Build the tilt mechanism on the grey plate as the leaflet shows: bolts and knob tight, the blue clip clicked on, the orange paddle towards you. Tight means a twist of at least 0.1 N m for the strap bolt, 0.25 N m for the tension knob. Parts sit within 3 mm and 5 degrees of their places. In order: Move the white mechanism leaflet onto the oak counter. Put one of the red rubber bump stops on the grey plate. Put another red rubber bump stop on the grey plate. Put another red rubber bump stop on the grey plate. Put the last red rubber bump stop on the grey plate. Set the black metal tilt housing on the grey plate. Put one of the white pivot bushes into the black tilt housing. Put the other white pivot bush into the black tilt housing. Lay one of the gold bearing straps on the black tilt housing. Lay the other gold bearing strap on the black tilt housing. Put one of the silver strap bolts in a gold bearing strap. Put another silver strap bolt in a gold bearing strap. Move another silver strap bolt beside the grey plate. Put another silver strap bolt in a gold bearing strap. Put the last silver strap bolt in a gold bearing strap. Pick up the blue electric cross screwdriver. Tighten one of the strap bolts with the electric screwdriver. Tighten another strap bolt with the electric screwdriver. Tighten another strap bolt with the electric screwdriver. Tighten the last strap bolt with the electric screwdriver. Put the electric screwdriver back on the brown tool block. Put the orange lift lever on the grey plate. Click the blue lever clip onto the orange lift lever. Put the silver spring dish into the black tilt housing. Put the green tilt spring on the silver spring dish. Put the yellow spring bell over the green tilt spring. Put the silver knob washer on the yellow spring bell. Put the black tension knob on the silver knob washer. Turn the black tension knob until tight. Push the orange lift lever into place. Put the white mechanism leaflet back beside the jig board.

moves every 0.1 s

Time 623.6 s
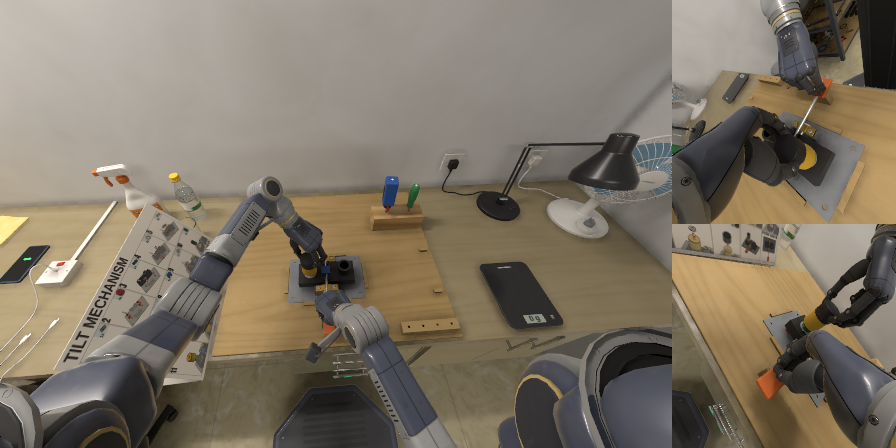C550 R496670308499600501444499583000t516547623i523552625m506548624r490543556l478542551e548628219 L480654347500600499411501546038t517480624i523427625m506426625r490460560l479460554e433611292 E496550

Lr500499497l500499498
R499500499 L499499499t501473492i499517496l500499498
Lt502473492m500515495
Lr499499499l500499499
hold
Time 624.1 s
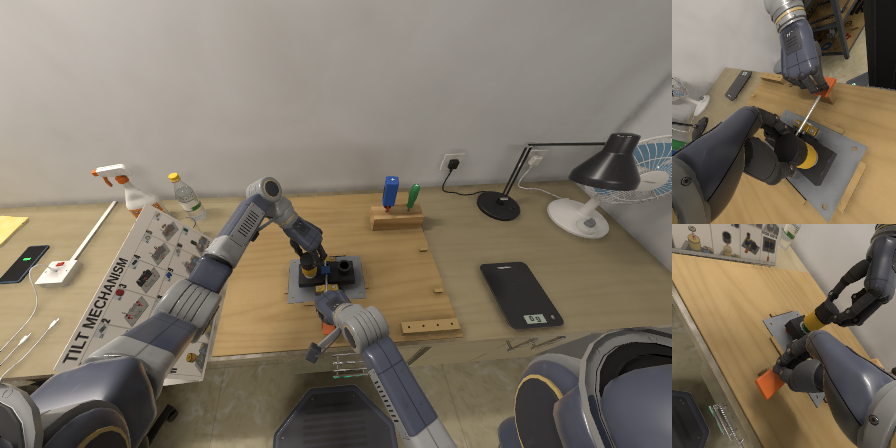C550 R496670307499600501444499583000t517552621i524551625m506545622r490543556l478542551e548628218 L481654347501600500410501543031t514476624i525430625m506430625r490459557l478459552e433611291 E496550

hold
Rt500501499 Li497517496m500514496r500499499l500500499
hold
hold
Lt505473491r500499500
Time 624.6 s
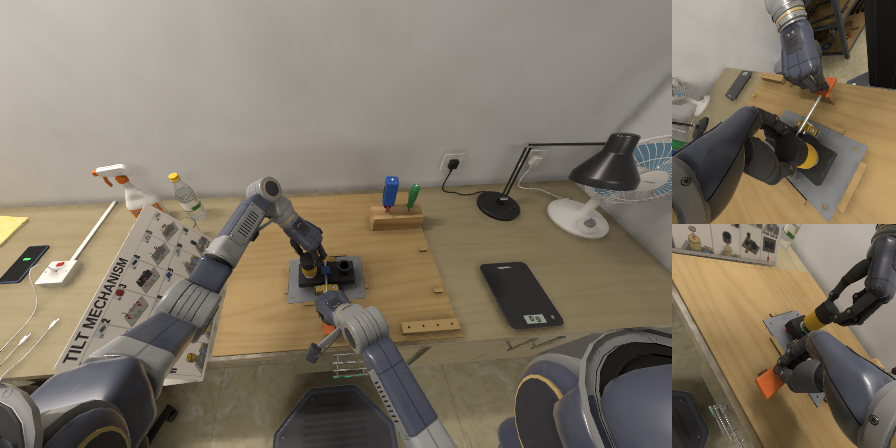C550 R496670307499600501444499583000t515552621i523550624m506544622r490543556l478542551e548628218 L481654347501600500410501543030t513476624i524429626m505431625r490457556l478458551e433611291 E496550

hold
hold
Lt505472491i498518495m500515495
hold
hold
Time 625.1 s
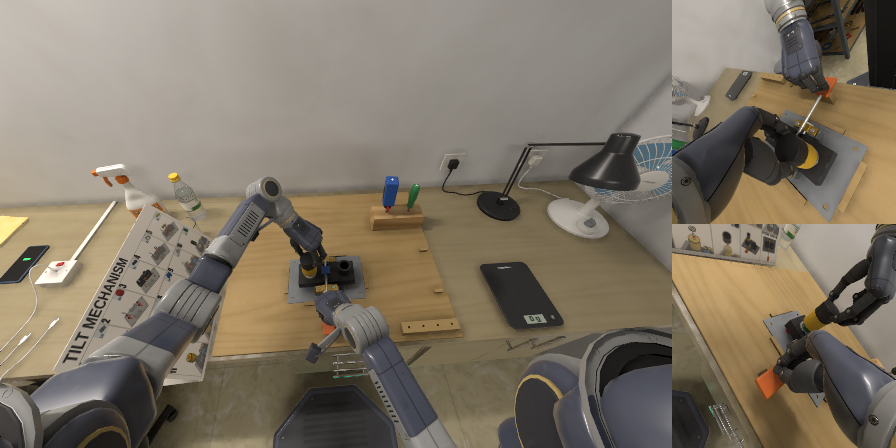C550 R496670307499600501444499583000t515552621i523550624m506543621r490543556l478542551e548628218 L481654347501600500410501543031t513476624i525429626m505431626r490457556l478458551e433611291 E496550

hold
Lt505471491i497518495
hold
L500499499500500500500
Rm500502501 Li497519495
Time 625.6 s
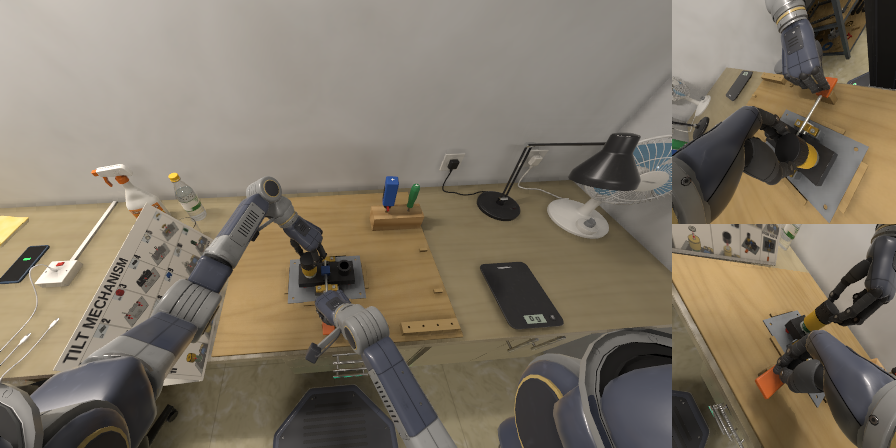C550 R496670307499600501444499583000t515552620i523550624m506543622r490543556l478542551e549628218 L481654347502600500410502543030t513476624i525430626m505432626r490457556l478458551e433611291 E496550

L499499498
hold
hold
L500499499500500500500
hold
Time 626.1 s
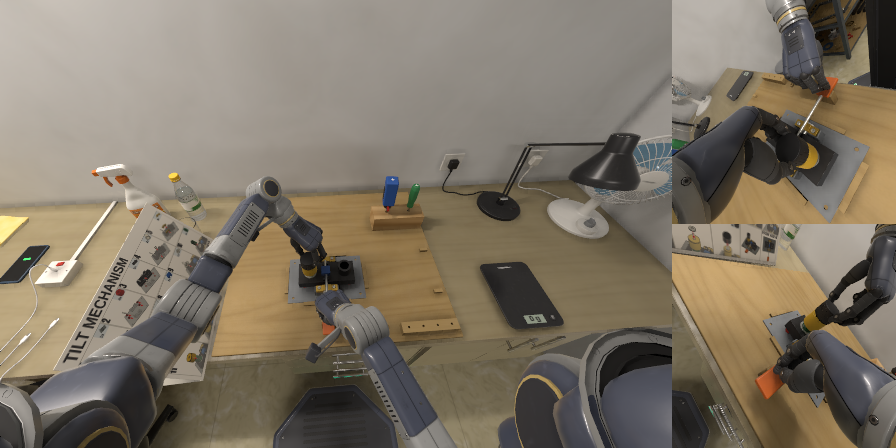C550 R496670307499600501444499583000t515553620i523550624m505544621r490543556l478542551e549628218 L481654347502600500410502543030t513476624i525430626m505432626r490457556l478458551e433611291 E496550

hold
hold
L500499499500500500500
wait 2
Lt505469490i497520494m500515494
Lt503476493i497515496m500512496
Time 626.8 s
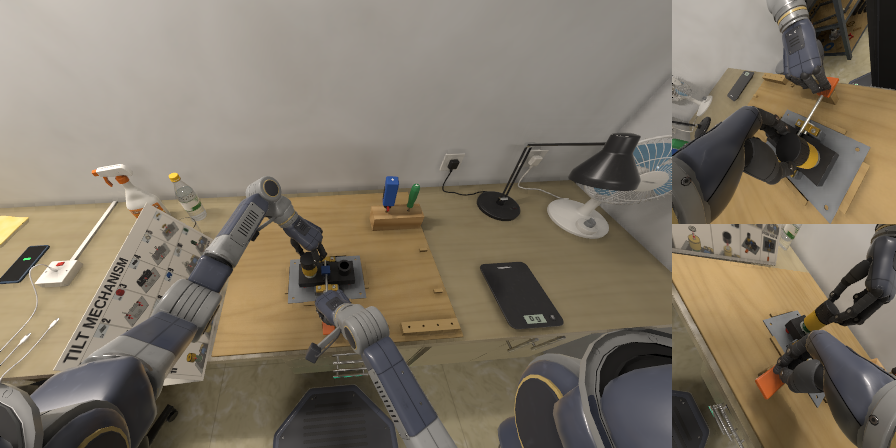C550 R496670307499600501444499583000t515553620i523550624m505544621r490543556l478542551e549628218 L481654347503600500410502543030t513476624i525429626m505432626r490457556l478458551e433611291 E496550

R500500499 Lt501492499i499505499m500504499
R500501499 Lt500501500i500499500m500499500
R500502499 Lt500502500i500498500m500497500
R501502499 L500500498t500503500i500497500m500496500
L499500496500501502500t500504500i500496500m500495500
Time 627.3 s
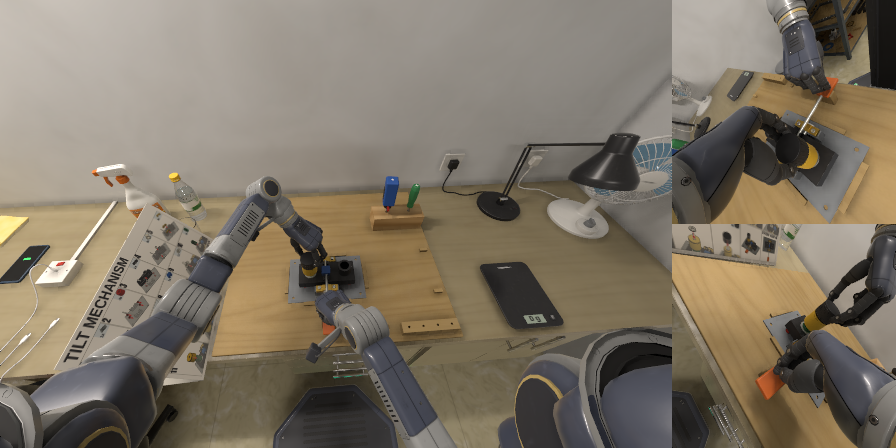C550 R496670308498600501444498583000t515553620i523549624m505544622r490543556l478542551e549628219 L481654347502600500410502543037t513479625i525426626m505429626r490457556l478458551e433611291 E496550

L498501495500501503500t502511500i499490499m501489500r500502503l501501503
L498501496t503513499i499491499m501488499r500501503l500501503
Lt502508499i499494499m502490499r500502506l501502506
Lt501501500i499499500m501497500r500501503l500501503
L501499499r500500502
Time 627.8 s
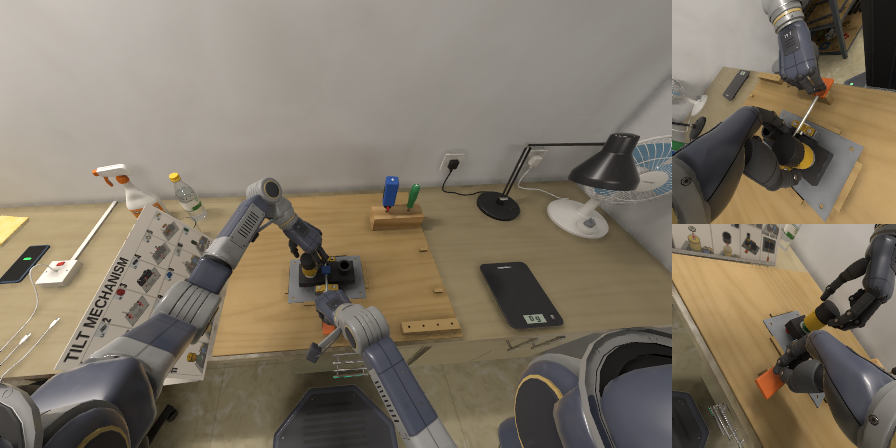C550 R496670308498600501444498583000t515553620i523550624m505544621r490543556l478542551e549628219 L480654346500600500410500544058t515490624i524417626m507416625r490459562l478461556e433612291 E496550

Lt500493500i500504500m500504500r500501504l500500504
L501499500t500494500i500505500m500505500
L502499500t500495500i500505500m500505500
Lt500496500i500505500m500505500
Lt500496500i500505500m500505500r500500501
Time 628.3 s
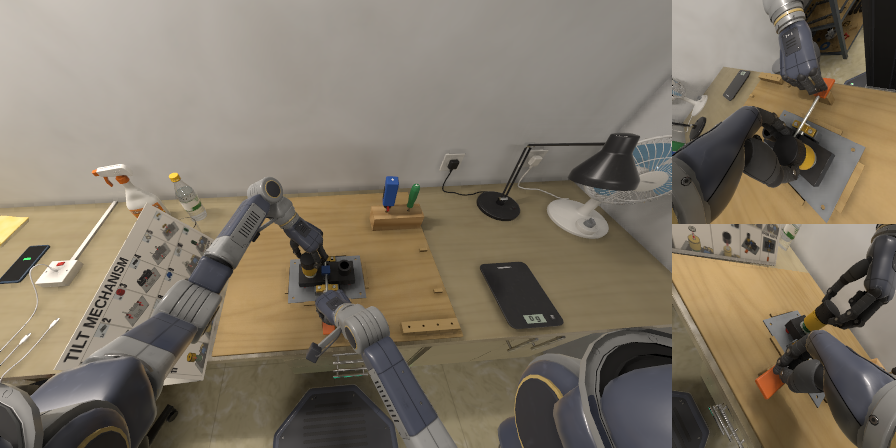C550 R496670308498600501444498583000t515553620i523550624m505544621r490543556l478542551e549628219 L481654346500600500410500544044t515483624i524424626m506423626r490460566l478461560e433611291 E496550

Li500506500m500505500
Lt500501500i500506500m500506500
Lt500495499i500503499m500503499
Lt501483497i499507498m500507497r500500498l501500498
R500502499 Lt502472493i499511497m499511496r500500497
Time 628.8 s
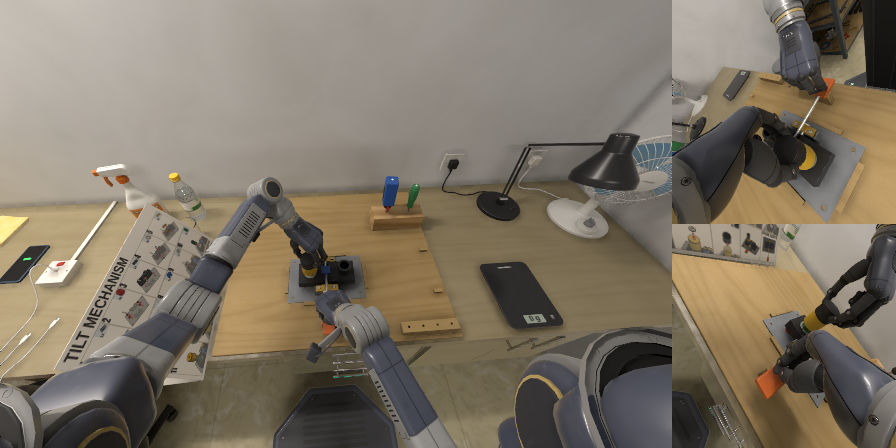C550 R496670308498600501444498583000t515553620i523550624m505544621r490543556l478542551e549628219 L481654346500600500410500544039t515481624i524427625m506426625r490460565l479461559e433611291 E496550

Lt502471492i498513497m499513496r500500497l501500497
Lt503471492i498515496m500514495r500500497
Lm500514496r500500497l501500497
Lr500500497
Lr500500497l500500498
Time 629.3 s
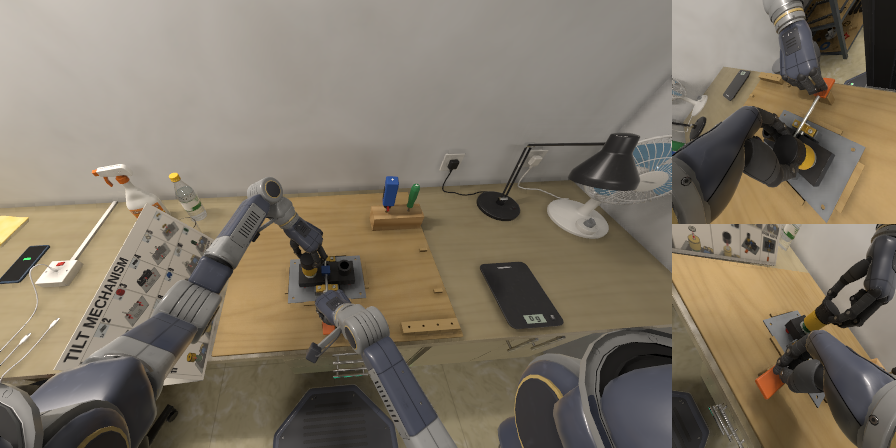C550 R496670308498600501444498583000t515553620i523550624m505544621r490543556l478542551e549628219 L481654346500600500410500544038t515480624i523428625m506427625r490460561l479460555e433611291 E496550

Lr500500497l500500498
hold
L500499499500501500500r500499498l500499498
L500499499500505500500
L500499499500509500500
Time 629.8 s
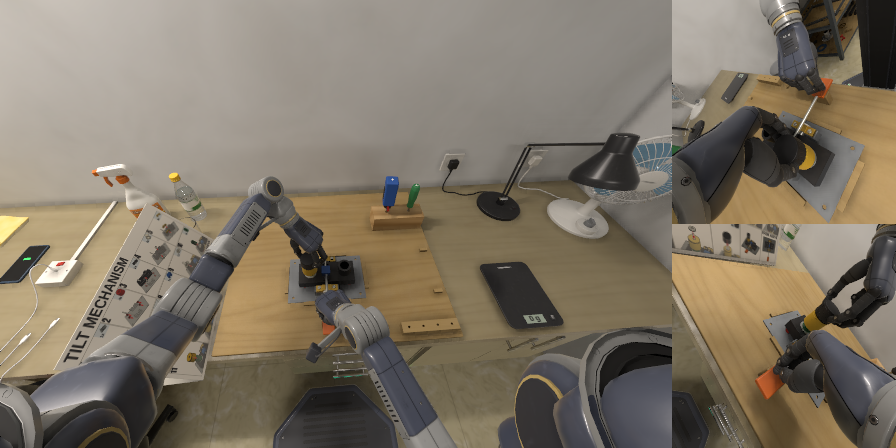C550 R496670308498600501444498583000t515553620i523550624m505544621r490543556l478542551e549628219 L481654346500600500412500548038t516480624i523427625m505427625r490460557l479459552e433611292 E496550

L500499499500511500500t502472492r499499499l500499499
L500499499500512500500
L499499499500512501500t498472492r500499499l500499499
L499499498500512501500
L499499498500509500500
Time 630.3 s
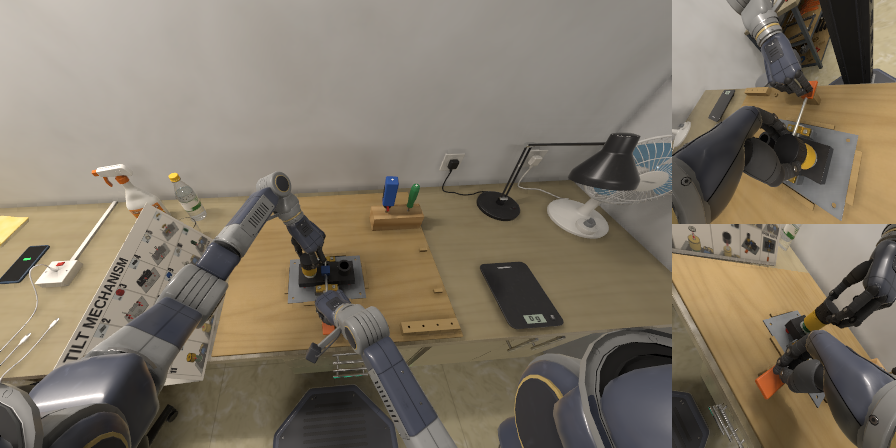C550 R495670308498600501444498583000t515553620i523550624m505544621r490543556l478542551e548628219 L481654346499600500424500565038t520480624i523427625m505428625r490459556l478458551e436606296 E496550

L499499498500506500500t495472492i499516496m501512496r500498499
R500500499500500500500 L500499499500500500500
Lt494472492
Lt494471492i500517497m501513496
Lt503474492i499515497m500514495
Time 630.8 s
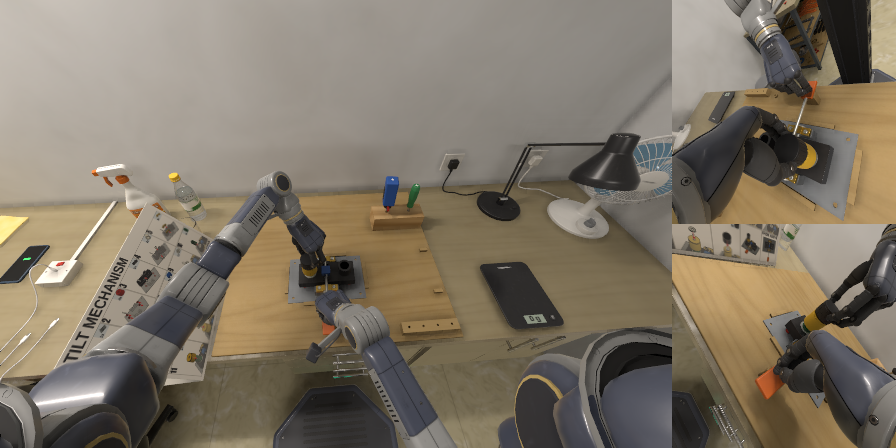C550 R496670307498600501444499583000t515553620i523549624m505544622r490543556l478542551e549628218 L481654347500600500424500565032t514477624i524429625m505429625r490457555l478458551e436606297 E496550

Lt504474492
Lt504477494i499513497m500512496
L499500498t501490498i500506499m500505499
Lt499500500i501500500m500499500
Lt499501500i500499500m500497500
Lt499501500i500498500m500496500
Lt500502500i499497500m500496500
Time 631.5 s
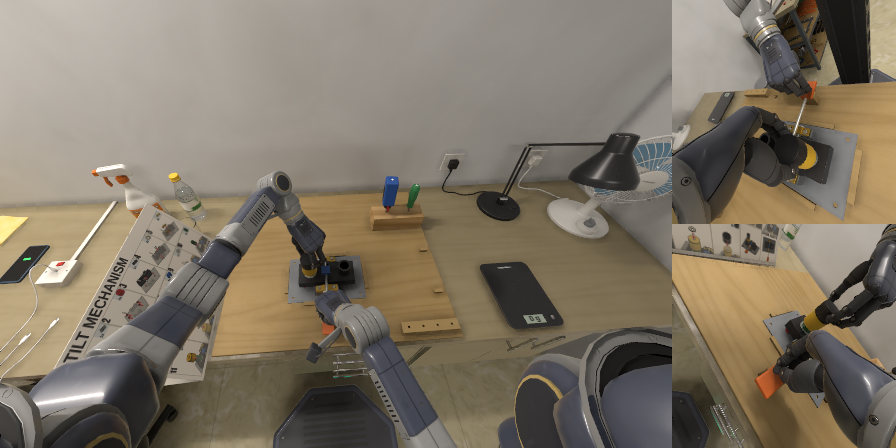C550 R496670308498600501444499583000t515553620i523550624m505543621r490543556l478542551e549628218 L481654347500600500424500565041t514481624i524425626m505425625r490457555l478458551e436606297 E496550

Lt500508500i499492500m501490500r500502504l500502502
Lt501509500i500491500m501490500l501503503
Lt501506500i500495500m501495500r500502507l500502505
R500500499 Lm501500500r500500504
Lt500499500r500500503l500500503
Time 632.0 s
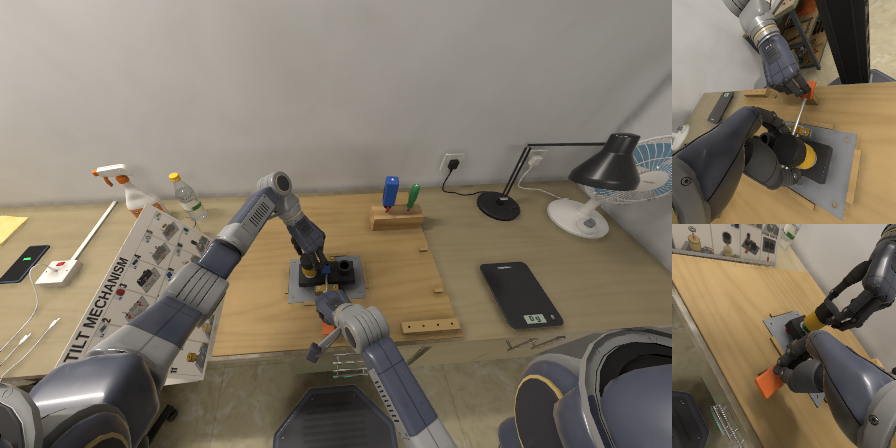C550 R496670308498600501444499583000t515553620i523549624m505544622r490543556l478542551e549628219 L481654346500600500424500565057t515489624i524417626m506417625r490459562l478461556e436606297 E496550

Lr500501504l501500504
hold
hold
hold
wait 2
L500499498t500498500i500502500m500503500
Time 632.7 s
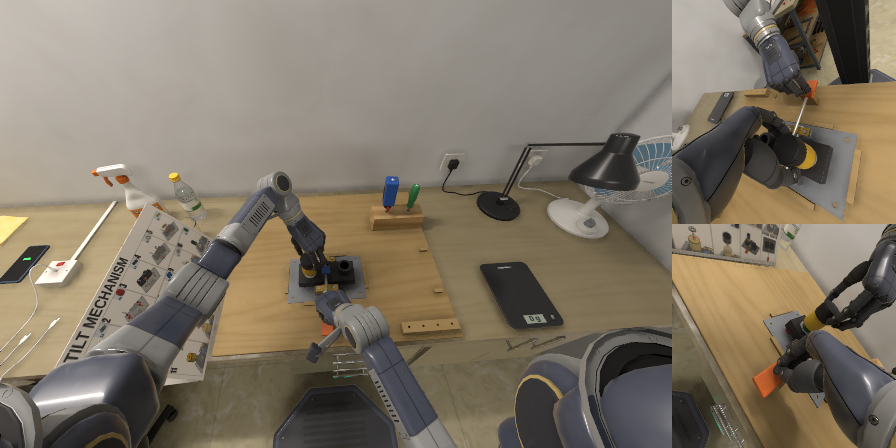C550 R496670308498600501444499583000t515553620i523549624m505545622r490543556l478542551e549628219 L481654346500600500424500565056t515488624i524417626m506418625r490460566l479461560e436606297 E496550

L499499498t500495500i500504500m500505500
Li500504500m500505500
Lt500496500i500505500m500505500
Lt500496500i500505500m500505500
Lt500496500i500506500m500505500
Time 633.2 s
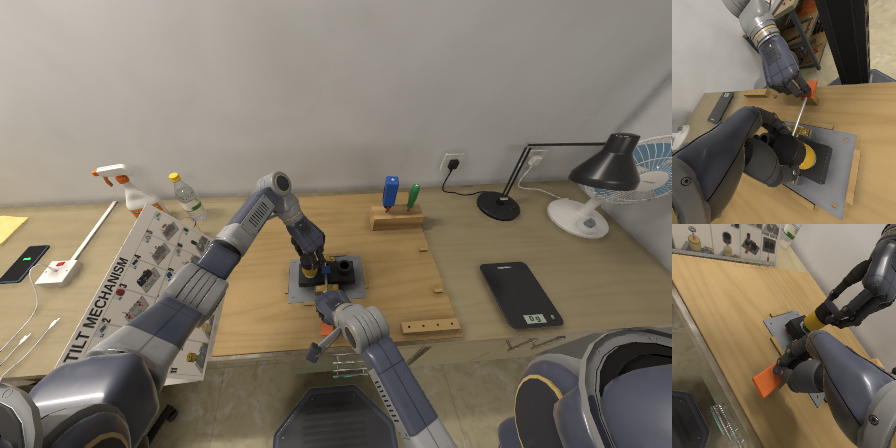C550 R496670308498600501444499583000t515553620i523549624m505545622r490543556l478542551e549628219 L481654346500600500424500565044t515483624i523424626m506424625r490460566l479461560e436606297 E496550

Lt500496500i500506500m500500499
Lt500499500i500503500m500499500
Lt501488498i500507498m500507498r500499499l500500499
Lt502477494i499512497m500513497r500500497l500500497
Lt503468490i498517496m499517495
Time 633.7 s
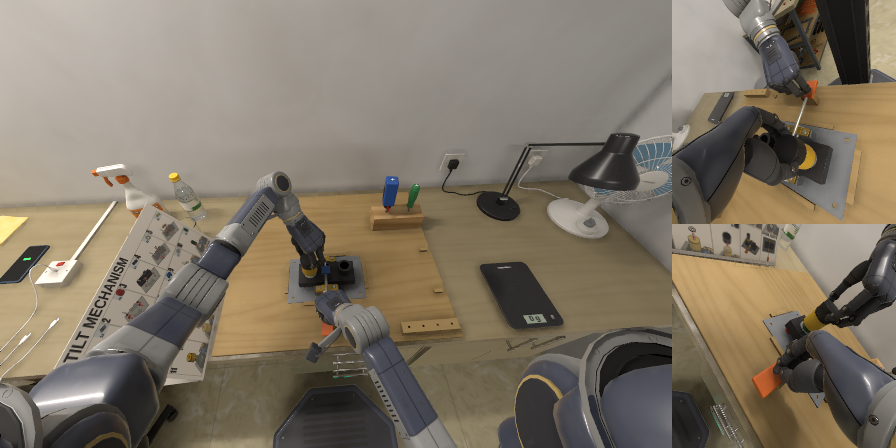C550 R496670308498600501444499583000t515553620i523549624m505545622r490543556l478542551e549628219 L481654346500600500424500565033t516477624i524429625m506428624r491460565l479461559e436606297 E496550

Lm499515495r500500497l501500497
Li499516496m500516495r500500497l501499497
Lt503471490
Lt503470490i498518495r499500497l500500498
Lm500514495r499500497l500500498
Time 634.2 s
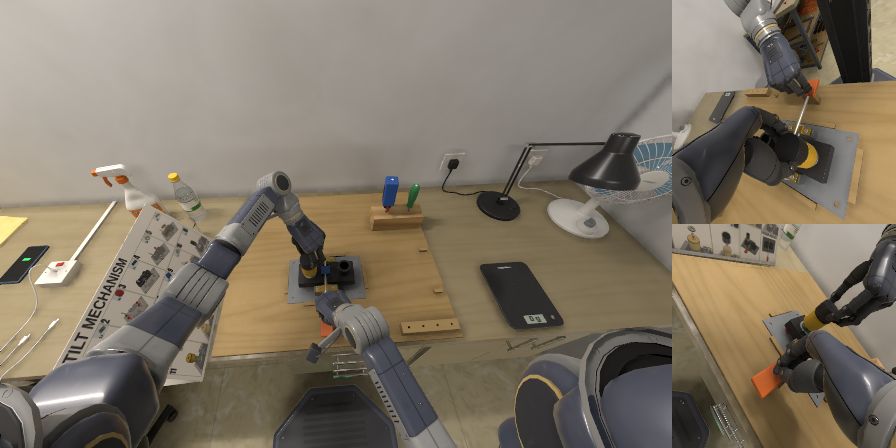C550 R495670307498600501444498583000t515553620i523549624m505545622r490543556l478542551e548628218 L481654347500600500424500565030t515476624i524430625m505432624r490460561l479460554e436606296 E496550

Lt503470490l500500498
Li498518495r500499498l500499498
Lm501514495r500499498
Ll500499499
hold
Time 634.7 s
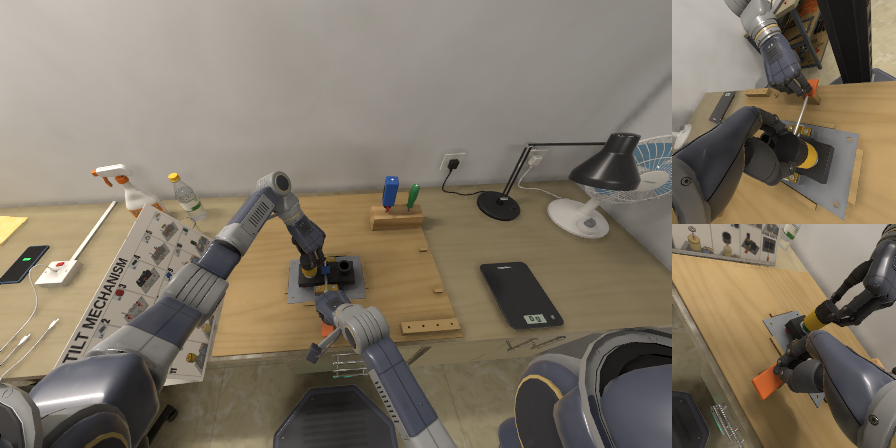C550 R495670307498600501444499583000t515553620i523549624m506545622r490543556l478542551e548628218 L481654346500600500424500565030t513476624i524430625m505432625r490459557l479459552e436606296 E496550

Lt505470490r500498499l500499499
hold
L499499498500500500500
hold
L499499498
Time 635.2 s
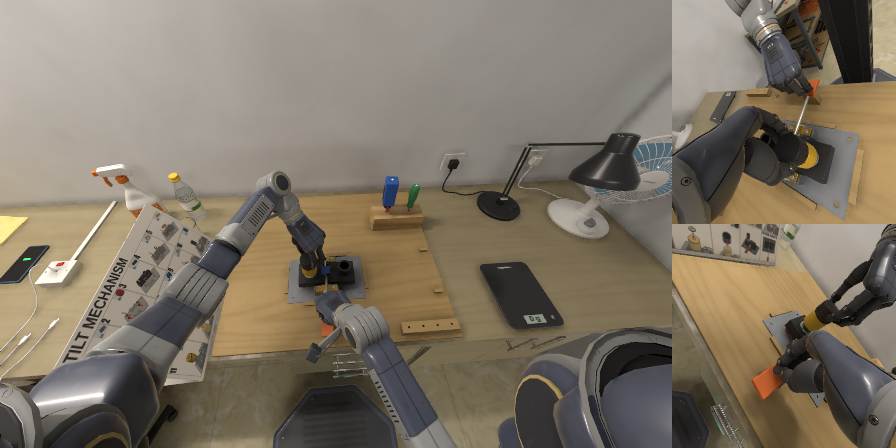C550 R496670307498600501444499583000t515553620i523550624m505544622r490543556l478542551e548628218 L481654347501600500424501565032t513477624i524428626m505432625r490457556l478458551e436606296 E496550

hold
L500499499500500500500
hold
L499499498t504469489i498518495m500515494
hold
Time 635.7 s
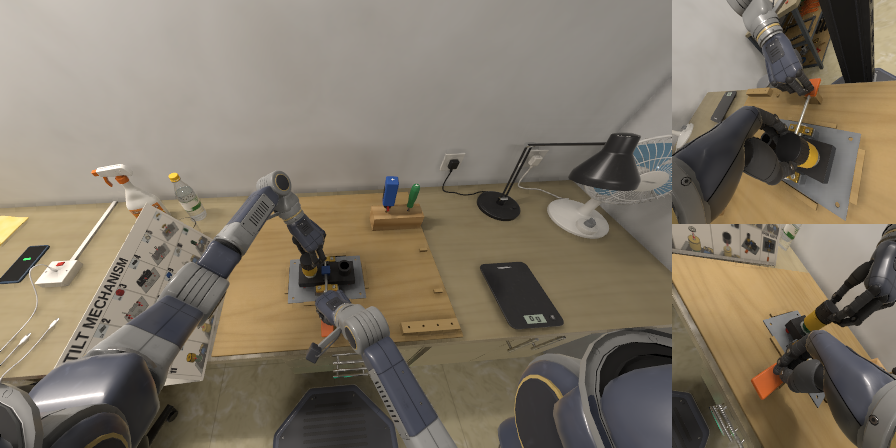C550 R496670307498600501444499583000t515553620i523549624m505545622r490543556l478542551e548628218 L481654347501600500423501564030t514476624i524430625m505432625r490457556l478458551e436606297 E496550

hold
Lt502480495i498512498m501509497
Lt501496500i500502500m500502500
Lt500501500i500500499m500499500
Lt500501500i500499500m500497500
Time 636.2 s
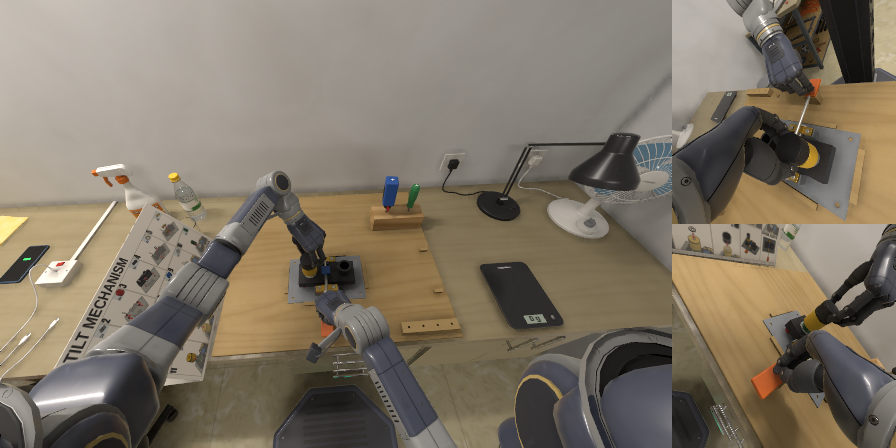C550 R496670307498600501444499583000t515553620i523550624m505544621r490543556l478542551e548628218 L481654347501600500423501564035t513479625i525427626m505431625r490457556l478458551e436606297 E496550

Lt501502499i500498499m500496499
Lt501504500i500496500m500494500r500501501l500501501
Lt502510499i499489499m501487500r500500503
Lt502510500r500501504l500502505
Lt501505500i499496500m501494500r500502507l500501504
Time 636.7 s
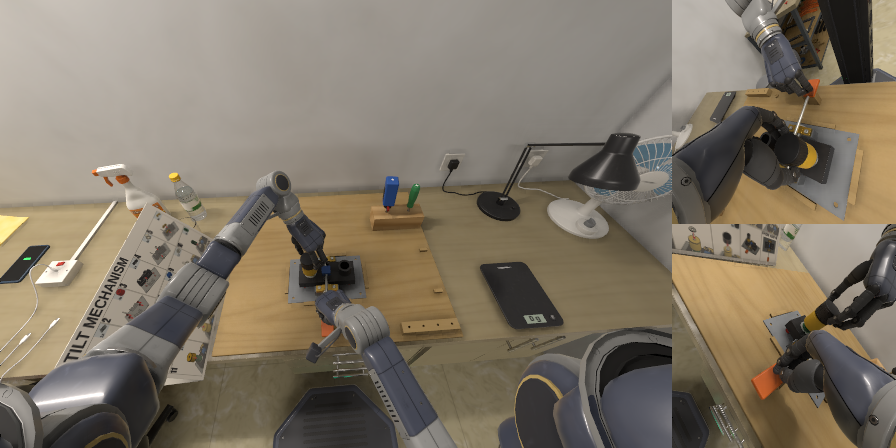C550 R496670308498600501444499583000t515553620i523550624m505544621r490543556l478542551e549628219 L481654347501600500424501565056t515489624i524416625m505418625r490458559l478460553e436606297 E496550

Li500501500l501502504
Lm501501500r500501505l501501504
Lt500499500r500500502l501500504
Li500501500r500500502l500500502
Ll500500501
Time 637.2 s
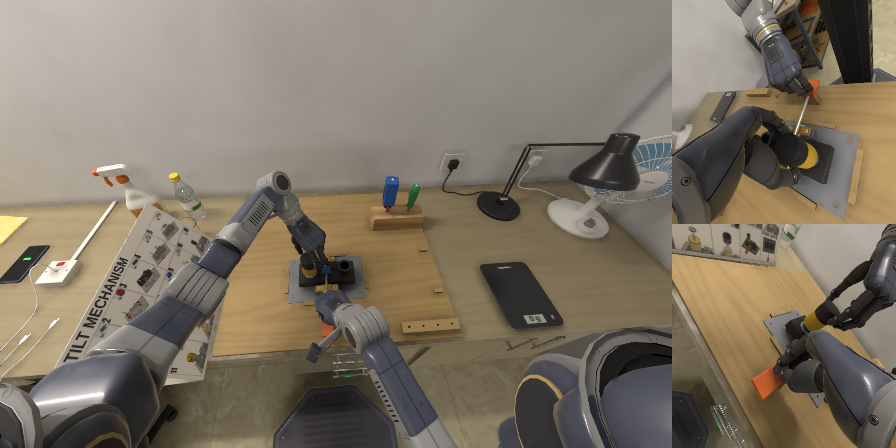C550 R496670308498600501444499583000t515553620i523550624m505544621r490543556l478542551e549628219 L481654347501600500424501565057t515489624i524417625m506417625r490460565l479461559e436606297 E496550

hold
L500500498500497500500
L499500497500491501500
L497500496500485501500
L497500497500483501500
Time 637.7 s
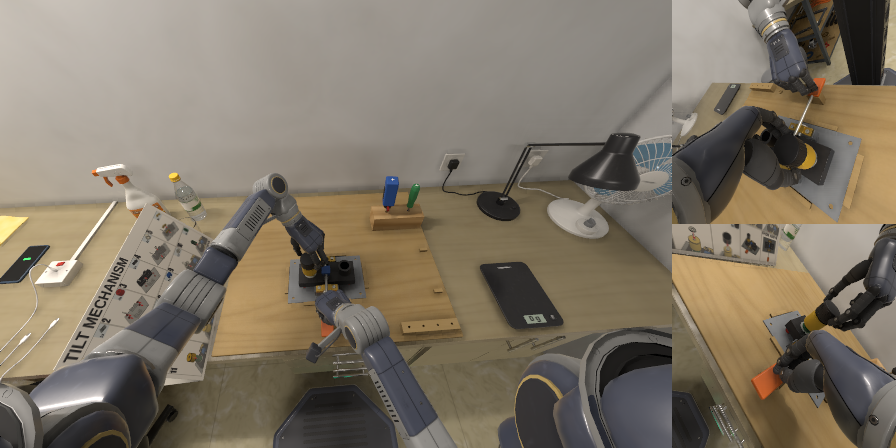C550 R496670308498600501444499583000t515553620i523550624m505544621r490543556l478542551e549628219 L481654346500600500416500554056t515489624i524418625m507418625r490460566l479461559e434609294 E496550

L499500498500482501500
L500500498500482500500
L500500499500482500500
L500500499500482500500
L500500499500482500500
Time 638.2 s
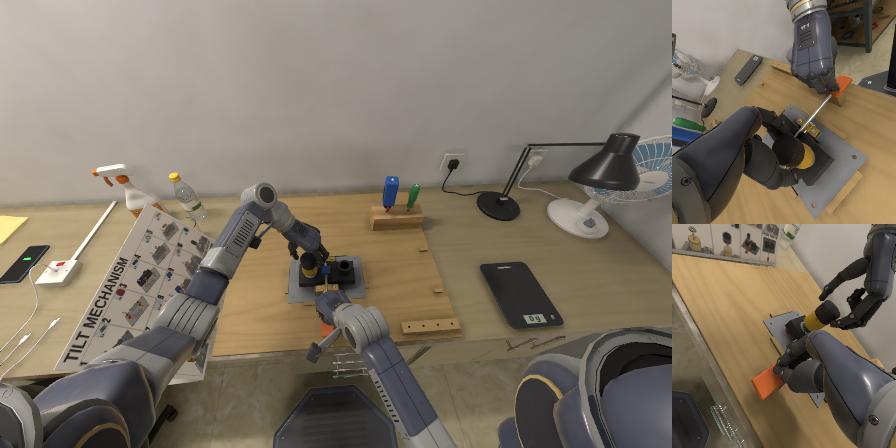C550 R496670308498600501444499583000t515553620i523550624m505544621r490543556l478542551e549628219 L480654346499600499403500523056t515489624i524418625m507418625r490460566l479461559e432616285 E496550

L500500498500483500500
L500499498500483500500
L500499498500482500500
L500500499500482500500
L500500499500482501500
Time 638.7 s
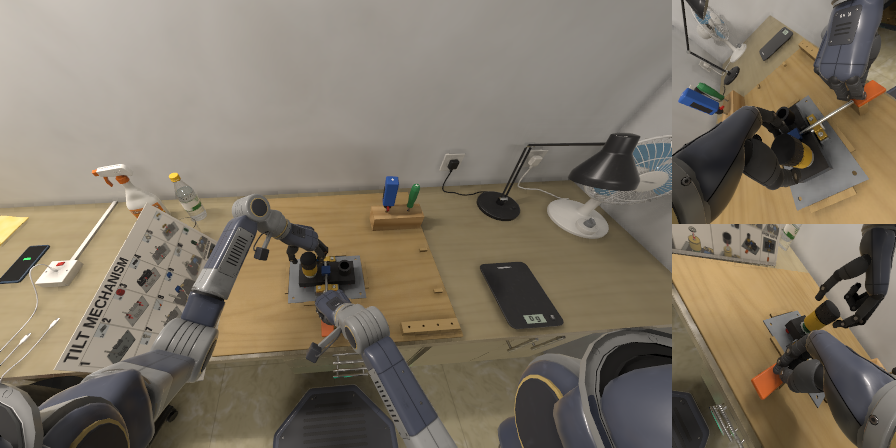C550 R496670308498600501444499583000t515553620i523550624m505544621r490543556l478542551e549628219 L480654346500600499401500490056t515489624i524418625m507418625r490460566l479461559e432622277 E496550

L500500499501485501500
L500500499501492500500
hold
L500499499
hold
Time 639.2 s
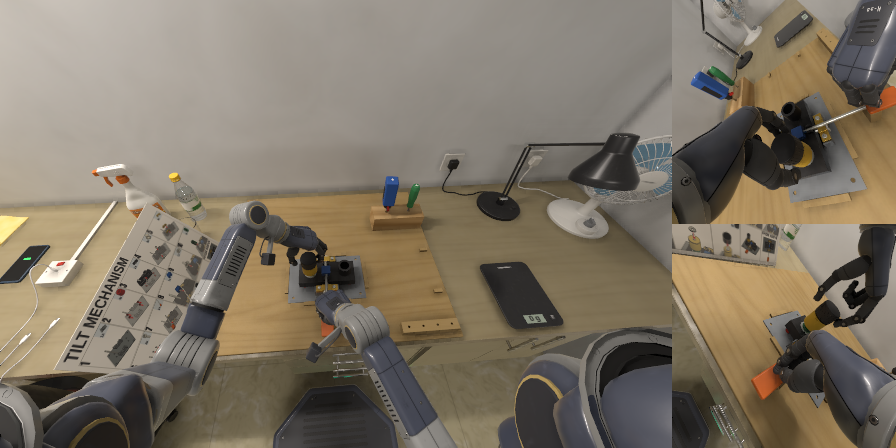C550 R496670308498600501444499583000t515553620i523550624m505544621r490543556l478542551e549628219 L480655346500600499403499476056t515489624i524418625m507418625r490460566l479461559e433625273 E496550

hold
L502499500
L503499501
hold
hold
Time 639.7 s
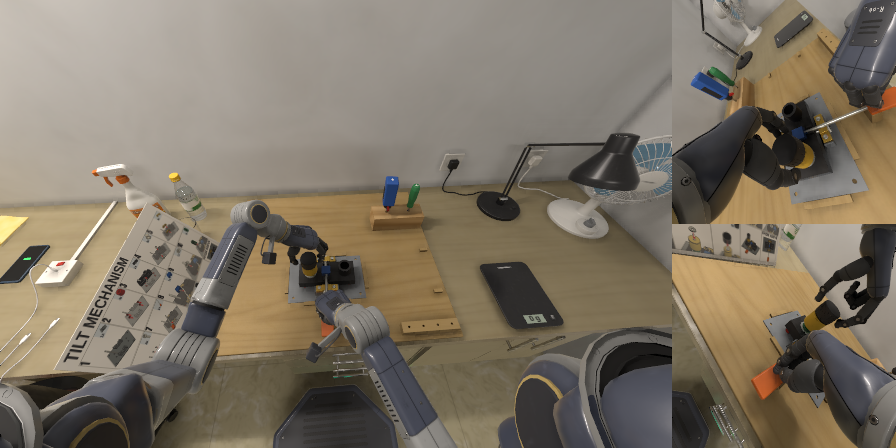C550 R496670308498600501444499583000t515553620i523550624m505544621r490543556l478542551e549628219 L480654346499600499403499476056t515489624i524418625m507418625r490460566l479461559e433624274 E496550

hold
hold
hold
Lt500495500i500505500m500505500
hold
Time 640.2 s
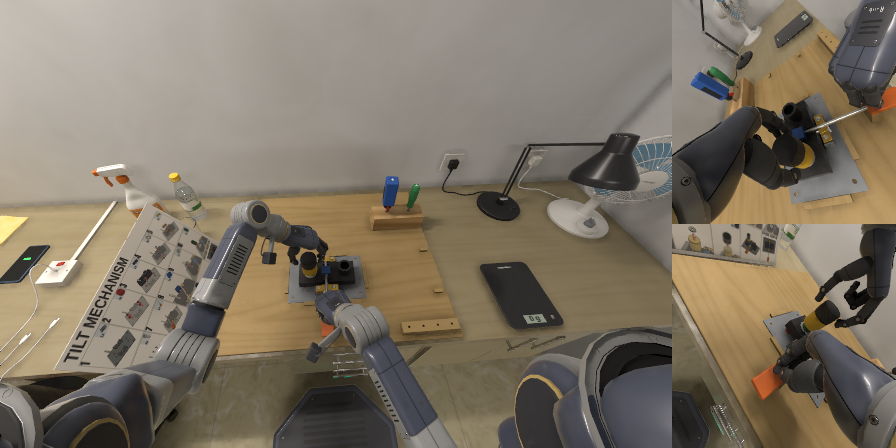C550 R496670308498600501444499583000t515553620i523550624m505544621r490543556l478542551e549628219 L480654346499600499403499476054t515488624i524419625m507419625r490460566l479461559e433624273 E496550

Lt500495500i500505500m500505500
Lt500496500i500505500m500505500
Lt500496500i500505500m500505500
Lt500496500i500505500m500501500
Lt500499500i500501500
